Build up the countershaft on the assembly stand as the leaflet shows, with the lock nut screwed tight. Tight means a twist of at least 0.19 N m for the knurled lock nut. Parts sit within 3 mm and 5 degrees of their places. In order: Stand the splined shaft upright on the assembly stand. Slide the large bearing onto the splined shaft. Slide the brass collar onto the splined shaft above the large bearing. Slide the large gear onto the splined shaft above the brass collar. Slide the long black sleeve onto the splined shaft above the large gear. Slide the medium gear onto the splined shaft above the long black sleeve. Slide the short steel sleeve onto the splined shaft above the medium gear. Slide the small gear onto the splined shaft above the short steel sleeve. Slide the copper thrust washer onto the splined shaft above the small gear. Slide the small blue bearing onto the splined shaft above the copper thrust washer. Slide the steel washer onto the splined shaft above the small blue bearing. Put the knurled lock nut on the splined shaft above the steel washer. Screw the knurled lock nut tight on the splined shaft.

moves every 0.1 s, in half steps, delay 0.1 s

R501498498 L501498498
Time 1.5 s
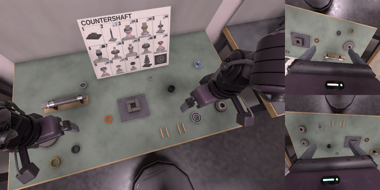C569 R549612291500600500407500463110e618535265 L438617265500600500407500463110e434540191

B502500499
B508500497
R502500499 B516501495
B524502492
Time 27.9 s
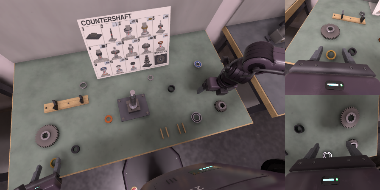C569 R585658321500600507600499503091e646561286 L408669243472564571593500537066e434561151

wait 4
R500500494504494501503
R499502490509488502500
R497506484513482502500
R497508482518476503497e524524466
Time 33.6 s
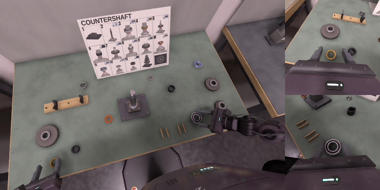C569 R574679294430564530540500592054e659570257 L408669243472564571593500537066e434561151

R500500500500500500490
R502500499500500500490
R502500499500500500490
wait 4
R500488500
R501476502
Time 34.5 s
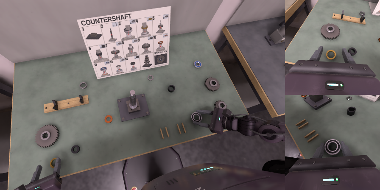C569 R574679294430564530540500592054e660569256 L408669243472564571593500537066e434561151

R492460509500498500500
R482450516501496502500
R468450528500492500500
R456456542500488500500
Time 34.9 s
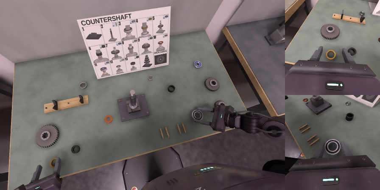C569 R571670297429564529538500593054e660566252 L408669243472564571593500537066e434561151

R448458550500486500500
R443458556500486500500
R443456554500486500500
R443454550501486502500
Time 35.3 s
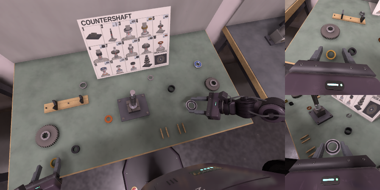C569 R559661308427565521528501596054e659570260 L408669243472564571593500537066e434561151

R443450541502486501500
R439444534502488499500
R439442528500490500500
R440440517500490500500
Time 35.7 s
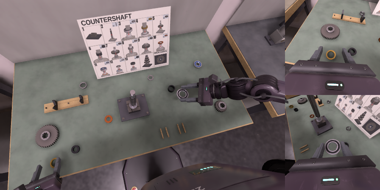C569 R546650317425564514518500598054e655573271 L408669243472564571593500537066e434561151

R439440505500490500500
R436440495501492502500
R437442489501494502500
R438442487502494499500
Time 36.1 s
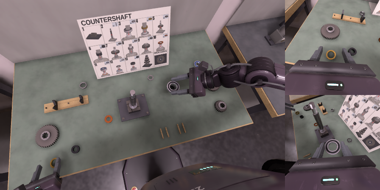C569 R532637319424564509512500599054e650573281 L408669243472564571593500537066e434561151

R439446484
R441452484500496500500
R443454481
R442458479501496502500
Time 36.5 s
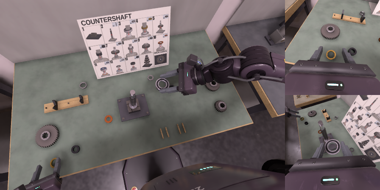C569 R518626315424565506508500600054e642572291 L407669243472564571593500537066e434561151

R439466476
R437476476500498500500
R437488476
R440496478
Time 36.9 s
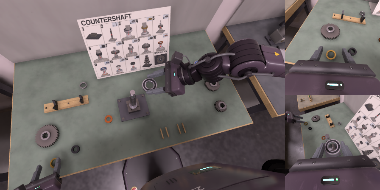C569 R504620310424564505506500600054e630572302 L407669243472564571593500537066e434561151

R447502482
R456506486
R474512489
R492512494501500502500
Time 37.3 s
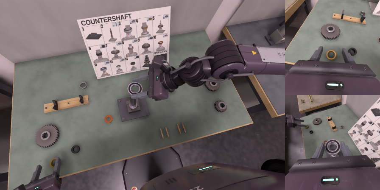C569 R492621307424565505506500600054e620574308 L407669243472564571593500537066e434561151

R503506497
hold
hold
hold
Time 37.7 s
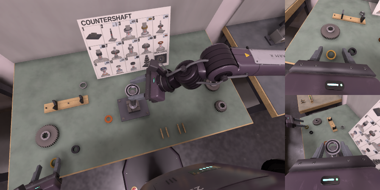C569 R492622307423564505506500600054e620575308 L408669243472564571593500537066e434561151

R500502500
R501508502498500501500
R503514503
R505518503
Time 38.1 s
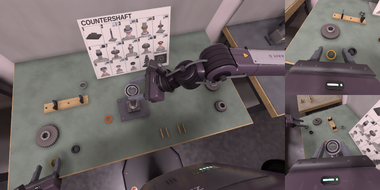C569 R492624307423564504506501600054e620576308 L407669243472564571593500537066e434561151

R504522499
R503524495
R503522497
R504520499
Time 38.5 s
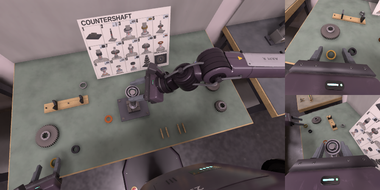C569 R492629307423564504506501600054e620579307 L407669243472564571593500537066e434561151

R502516499
R501512498
R501506498
hold
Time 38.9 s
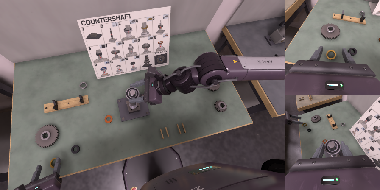C569 R492633307423564504506501600054e620580307 L407669243472564571593500537066e434561151

hold
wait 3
R504496499
hold
R504498499
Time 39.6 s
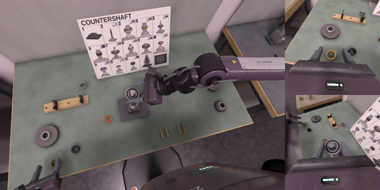C569 R492633307423564504506501600054e620580307 L407669243472564571593500537066e434561151

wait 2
R503500497
R503502497499500502500
R503506497
R503508497501500502500
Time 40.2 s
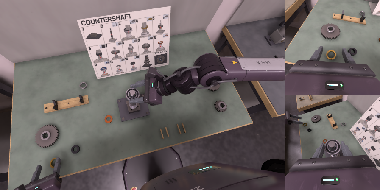C569 R492634307423564504506502600054e621581306 L407669243472564571593500537066e434561151

R503510497
R503512497
R503514497
R503514497
